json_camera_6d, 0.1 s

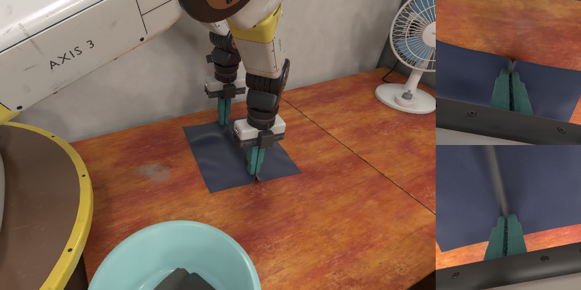R 92 59 768, -3 78 63, 95 -18 27, 2. L 17 -80 936, -3 78 63, 95 -17 27, 2. Camera 547, 3 -78 -62
{"right": {"position": [0.092, 0.059, 0.768], "rotation": [-0.321, -0.602, 0.731, 0.947, -0.175, 0.271], "gripper": 0.002}, "left": {"position": [0.017, -0.080, 0.936], "rotation": [-0.319, -0.603, 0.731, 0.947, -0.174, 0.269], "gripper": 0.002}}

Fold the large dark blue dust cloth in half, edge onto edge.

{"right": {"position": [0.094, 0.028, 0.741], "rotation": [-0.321, -0.602, 0.731, 0.947, -0.174, 0.272], "gripper": 0.003}, "left": {"position": [0.017, -0.113, 0.912], "rotation": [-0.319, -0.602, 0.732, 0.947, -0.172, 0.270], "gripper": 0.000}}
